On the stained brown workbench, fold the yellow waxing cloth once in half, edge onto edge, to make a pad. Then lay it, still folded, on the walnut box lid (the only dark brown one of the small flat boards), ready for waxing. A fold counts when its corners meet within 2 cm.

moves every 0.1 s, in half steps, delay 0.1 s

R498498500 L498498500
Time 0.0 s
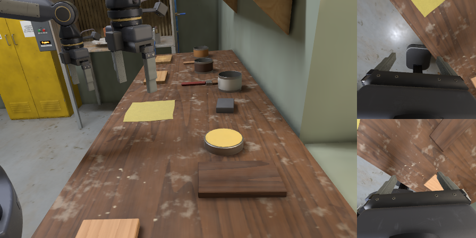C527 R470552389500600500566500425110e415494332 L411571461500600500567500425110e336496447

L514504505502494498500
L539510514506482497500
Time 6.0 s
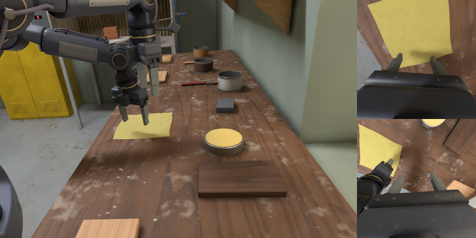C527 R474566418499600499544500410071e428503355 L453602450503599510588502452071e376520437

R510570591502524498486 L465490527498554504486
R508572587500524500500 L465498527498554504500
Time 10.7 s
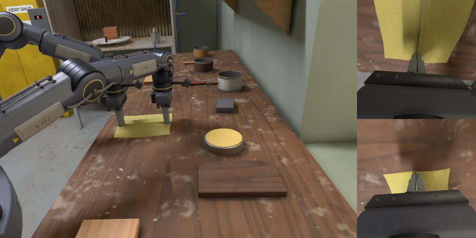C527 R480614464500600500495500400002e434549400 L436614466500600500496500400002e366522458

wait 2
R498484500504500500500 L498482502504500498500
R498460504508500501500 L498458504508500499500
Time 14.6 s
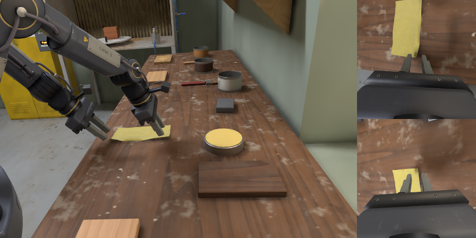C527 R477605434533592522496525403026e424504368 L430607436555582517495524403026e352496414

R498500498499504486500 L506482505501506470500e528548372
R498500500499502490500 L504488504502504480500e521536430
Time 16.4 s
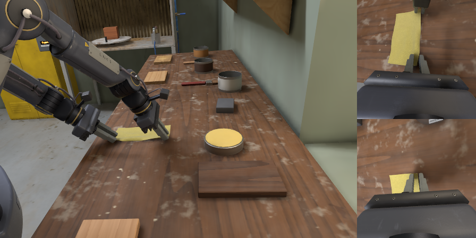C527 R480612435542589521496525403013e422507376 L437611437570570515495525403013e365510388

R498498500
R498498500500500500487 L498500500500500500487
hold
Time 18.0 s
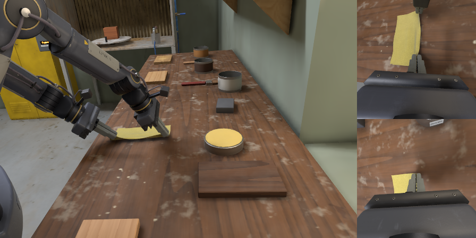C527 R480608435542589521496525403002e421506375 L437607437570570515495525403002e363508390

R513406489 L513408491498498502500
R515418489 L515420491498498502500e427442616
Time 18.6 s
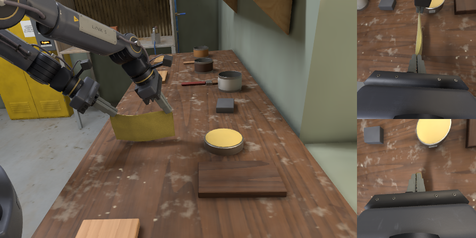C527 R485586433542589521496525403002e420500363 L442586435569571514496523403002e344492421

R560462463 L560462463492502499500e524518546
R585468450 L585472452490502499500e551530531
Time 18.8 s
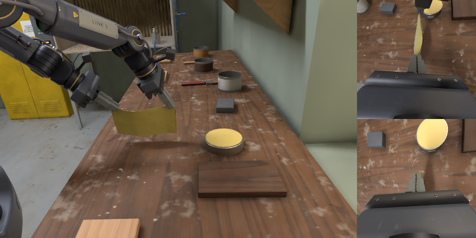C527 R489582430542589520495524403002e420500361 L446581433569571513496521402002e342492429

R593478446498502500500 L593480446490502499500e565536516
R593484446 L593484446490502499500e572540507
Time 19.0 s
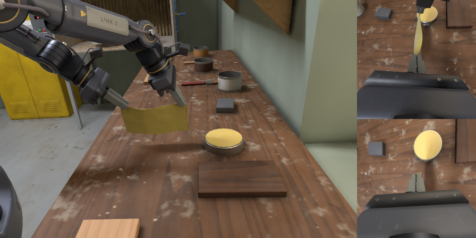C527 R499579425541589520495524403002e423501358 L456579427569571510495518402002e347495432

R589488448 L591488448492502499500e572544501
R591490446 L591492448492502499500
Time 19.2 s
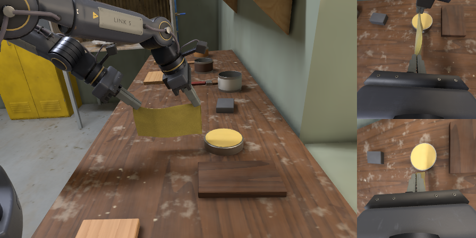C527 R509578419541589519494523403002e428503357 L466578422569572507495515401002e354499433

R593494446 L591494448490500499500
R593498446498502498500 L593498450490500499500
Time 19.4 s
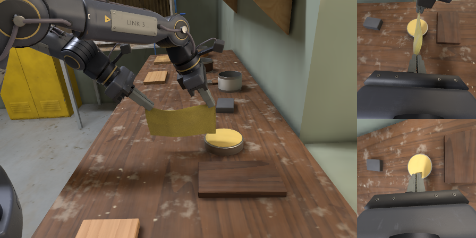C527 R518577414541589519494523403002e432506356 L476577416569572505494512401002e362505433

R593502446 L593502448490502499500
R591506446 L591508450490502499500
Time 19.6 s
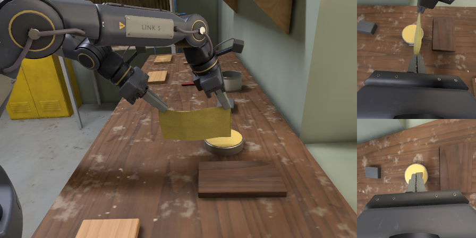C527 R528577408542589518494523403002e437511355 L486577411568573502494508400002e370511431

R587508450 L589510452490502499500
R574510457498502500500 L576510457492502497500
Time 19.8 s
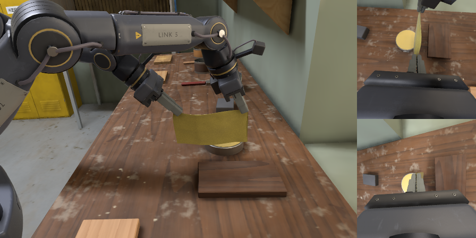C527 R538579402542589518493523403002e443517355 L495579406568573499494504400002e379520428

R564512462 L564510464492500497500
R540508476 L542506476
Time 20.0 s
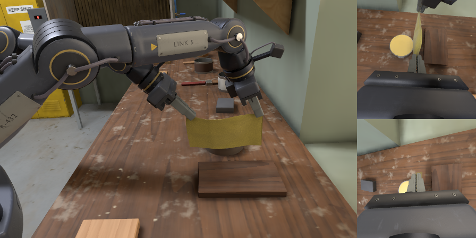C527 R546580398542589517493522403002e448524356 L504580401568573496493502400002e386530423

R517502490 L517502490
hold
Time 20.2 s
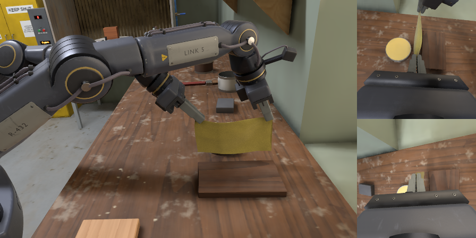C527 R550581396542589517493522403002e452531357 L508581399568573496493500400002e390538418

hold
hold
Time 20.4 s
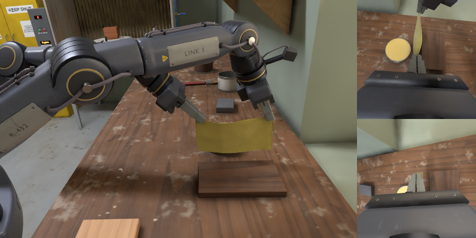C527 R550581396542589517493522403002e452532357 L508581399569572496493500400002e390538418

hold
hold
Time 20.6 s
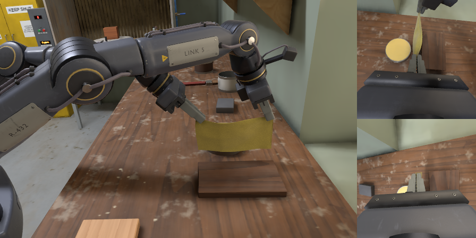C527 R550581396542589517493522403002e452532358 L508581399569572496493500400002e390538418

R494496497 L494498501
hold
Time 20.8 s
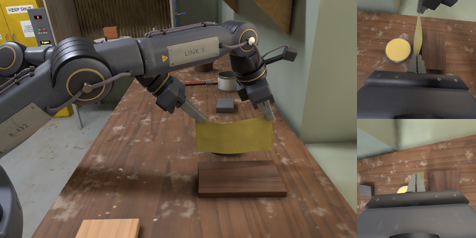C527 R550581396542589517493522403002e452532357 L508581399569572496493500400002e390539418

hold
hold
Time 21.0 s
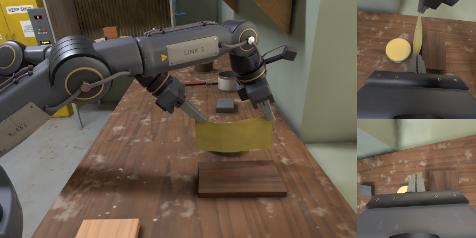C527 R550581395542589517493522403002e452532357 L508581399569572496493500400002e390538418

hold
hold
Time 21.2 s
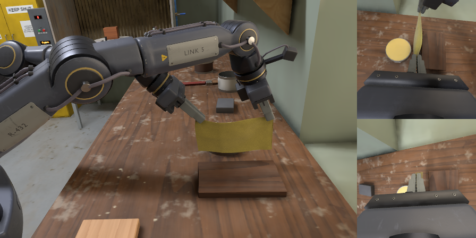C527 R550581395542589517493522403002e452532357 L508581399569572496493500400002e390538418

hold
hold
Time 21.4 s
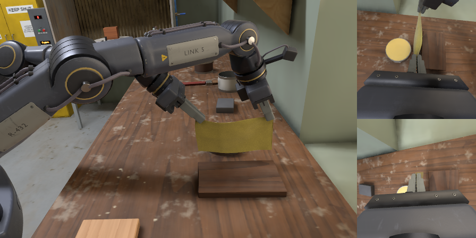C527 R550581395542589517493522403002e452532357 L508581399569572496493500400002e390538418

hold
hold
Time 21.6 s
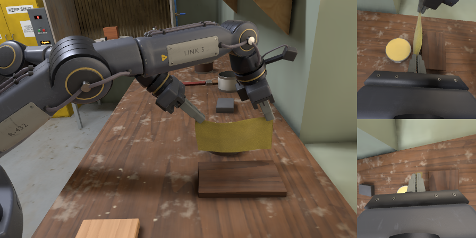C527 R550581395542589517493522403002e452532357 L508581399569572496493500400002e390538418

hold
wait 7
R495514493502500498500 L495514493
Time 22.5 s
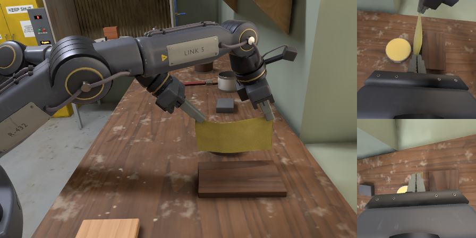C527 R550581395542589517493522403002e452532357 L508581399569572496493500400002e390538418

R495530484504500498500 L496528482498502500500
R495538465510500499500 L495538465
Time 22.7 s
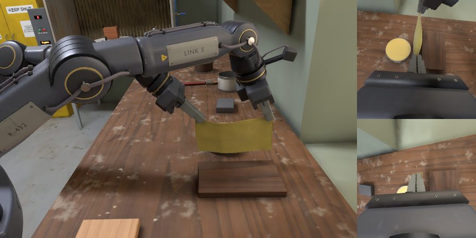C527 R550581395542589517493522403002e452531356 L508581399569572496493500400002e390538418

R496536453516500499500 L494538453500502500500
R493534443520500498500 L491536443
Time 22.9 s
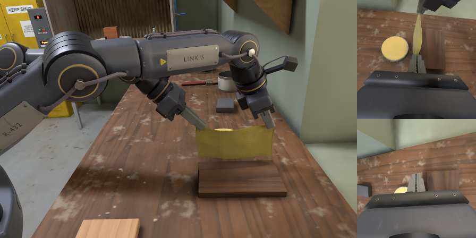C527 R550586392543588520493525403002e451529352 L508586396569572494493499400002e390539417

R494532439522500498500 L492532439
R492530439522500498500 L491534441
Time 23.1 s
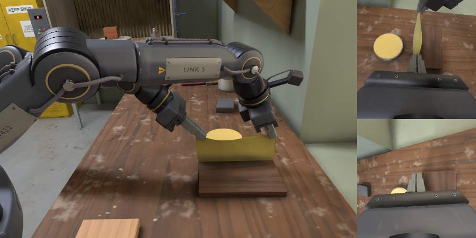C527 R550590386543587526493532405002e451526345 L507590390569573495492500400002e391540414

R491534443522500498500 L491536443
R493536447522500498500 L491536445
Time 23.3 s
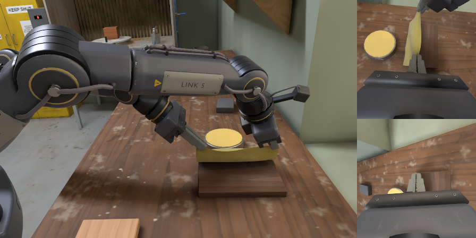C527 R549594380544584532493539408002e451526338 L507594384569573495492500400002e391542410

R494536451520500498500 L492536451
R494532455514500499500e505526444 L494536457
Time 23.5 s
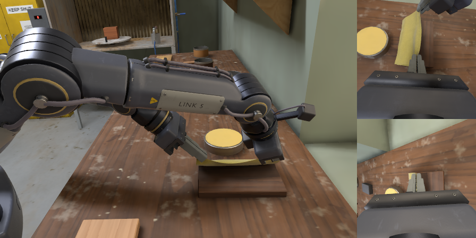C527 R549597375544582537493545411002e451526330 L506597379569573495492500400002e392544406

R493528463 L493530465
R495522471502500500500 L493524471
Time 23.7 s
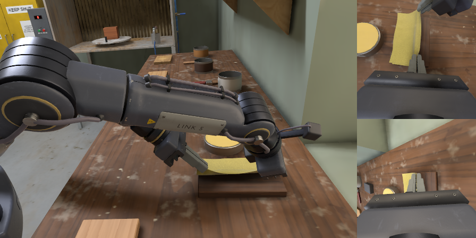C527 R549602369545578543493551414002e451528324 L506602373569573495492500400002e392547403

R494518479 L494516479
R495508487 L495508489
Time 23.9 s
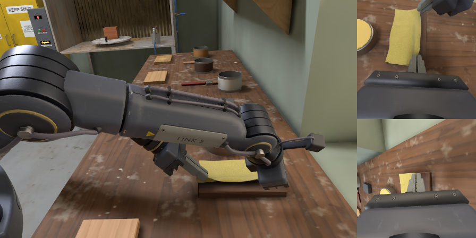C527 R548604366545578544493552415002e451530322 L505605370569573495492500400002e392549401

hold
hold
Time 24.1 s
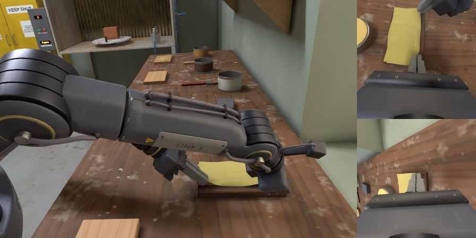C527 R548606365545578544493552415002e451530320 L505606368569572495492500400002e392550400

L496500500
R498498500
R498498500500500500512 L496498500500500500512
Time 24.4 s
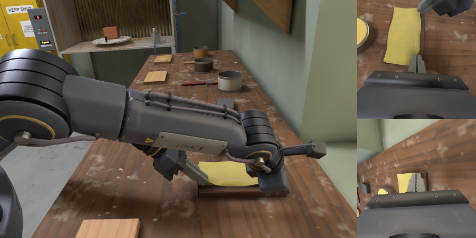C527 R548606364545578544493552415002e451530321 L505606368569572495492500400002e392550399

R498494500 L496496500
R498492500 L496494500
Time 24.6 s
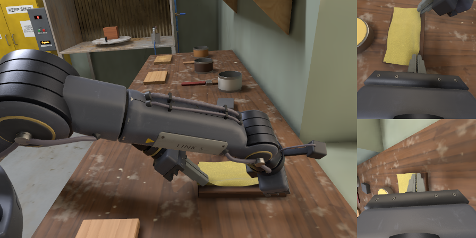C527 R548606364544578544493552415002e451531321 L505606368569573495492500400002e392550399

L496494500
R496492500500500498514 L496490502498500500516
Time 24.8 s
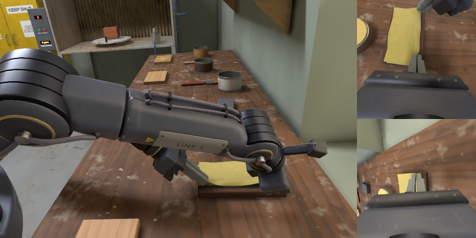C527 R548605364544578544493552415011e451530321 L505606368568573495492500400009e392550399

R495476489 L492472501
R492456479500500500512 L490450499500500500512
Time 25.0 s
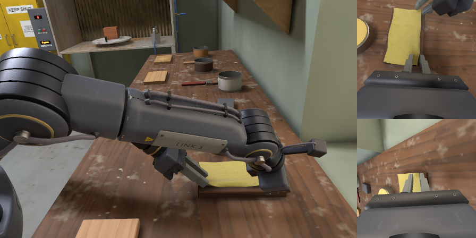C527 R548605364545578544494552415018e451530321 L505605368568573494492499400018e392550399

R490436473 L486428499
R493424471500500500515 L482416498500500500515
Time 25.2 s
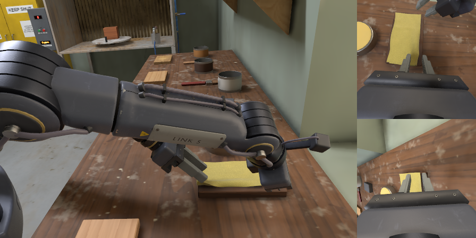C527 R548601362545578544493552415030e449528320 L505600368568573494492500400030e392547400

R494418475 L480412502
R494424481500500500516 L480420502500500500516
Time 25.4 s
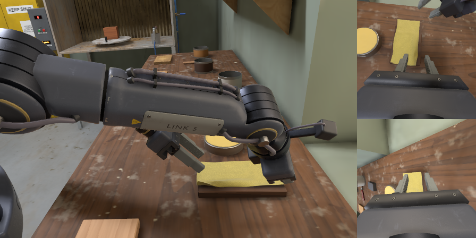C527 R547591359545578544493552415045e447525319 L503590368569573494492500400045e390542400

R495434487 L480430504
R495446491 L482444502
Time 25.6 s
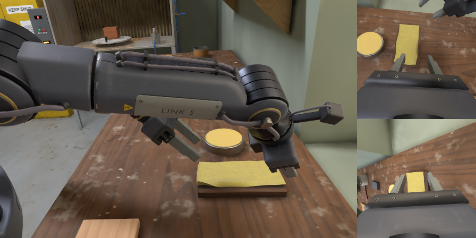C527 R547584357545578544493552415060e445522318 L501582368569573494492500400060e388537401

R496468496 L488466501
R496486498
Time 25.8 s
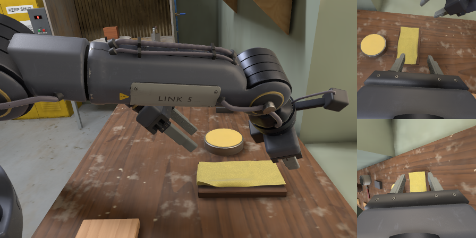C527 R547579356545578544493552415060e444520319 L500576369569573494492500400060e387533402

R498498500
hold
